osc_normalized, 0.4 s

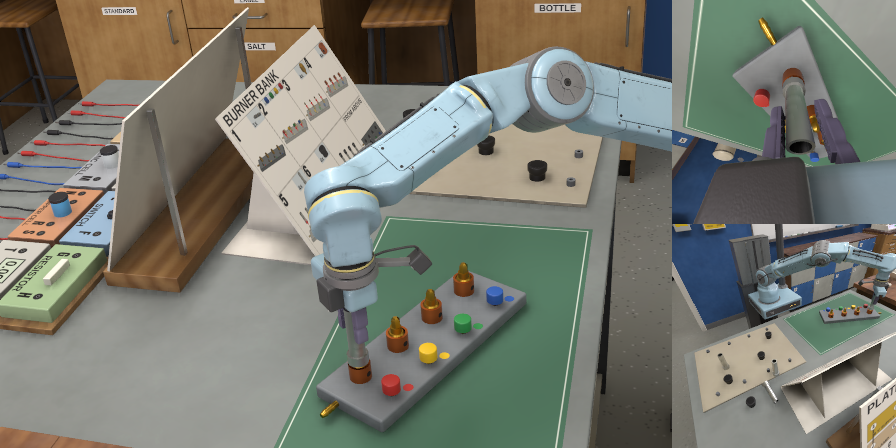R 597 420 111, 0 0 -100, 72 -69 0, 31. Base. Camera 261 1320 860, 31 -80 -52, -95 -30 -11

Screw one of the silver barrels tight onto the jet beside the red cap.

[-0.017, -0.020, 0.005, -0.002, 0.002, 0.469, 0.14, 0.000, 0.000, 0.000]
